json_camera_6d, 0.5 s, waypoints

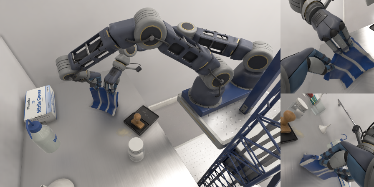R -137 -7 754, -20 78 59, -49 44 -75, 0, tips 13 26 105, 21 38 104, 4 41 106, -11 38 102. L -208 -29 771, 3 70 72, -38 67 -64, 0, tips 13 -30 104, 18 -43 106, 3 -42 105, -11 -38 102. Camera 646, -2 -70 -71
{"right": {"position": [-0.137, -0.007, 0.754], "rotation": [0.850, 0.437, -0.293, -0.487, 0.441, -0.754], "gripper": 0.000, "thumb": [0.013, 0.026, 0.105], "index": [0.021, 0.038, 0.104], "middle": [0.004, 0.041, 0.106], "ring": [-0.011, 0.038, 0.102]}, "left": {"position": [-0.208, -0.029, 0.771], "rotation": [0.925, 0.255, -0.281, -0.379, 0.670, -0.638], "gripper": 0.000, "thumb": [0.013, -0.030, 0.104], "index": [0.018, -0.043, 0.106], "middle": [0.003, -0.042, 0.105], "ring": [-0.011, -0.038, 0.102]}}

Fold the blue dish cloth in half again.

{"right": {"position": [-0.136, -0.007, 0.757], "rotation": [0.851, 0.434, -0.295, -0.487, 0.442, -0.754], "gripper": 0.000, "thumb": [0.014, 0.043, 0.099], "index": [0.017, 0.031, 0.101], "middle": [0.004, 0.035, 0.103], "ring": [-0.011, 0.038, 0.102]}, "left": {"position": [-0.208, -0.028, 0.774], "rotation": [0.925, 0.254, -0.283, -0.379, 0.670, -0.639], "gripper": 0.000, "thumb": [0.014, -0.045, 0.099], "index": [0.017, -0.034, 0.102], "middle": [0.003, -0.038, 0.103], "ring": [-0.011, -0.038, 0.102]}}
